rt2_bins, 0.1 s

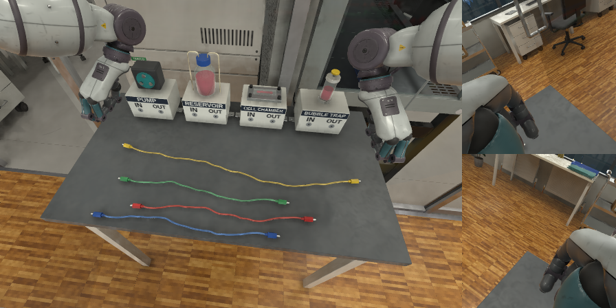R 573 -329 162, 4 -21 -98, -98 -19 0, 13, tips 24 35 133, 26 82 136, 9 54 93. L 619 437 164, 5 20 -98, 97 -23 0, 13, tips 24 -35 133, 26 -82 136, 9 -55 92. Base. Head 7 53. Camera 162 9 631, 60 7 -80, 12 -99 0

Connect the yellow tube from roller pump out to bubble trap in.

0 127 128 117 128 128 128 228 128 128 128 128 128 128 128 128 128 127 128 117 128 128 128 227 128 128 128 128 128 128 128 128 128 128 128 128 128 128
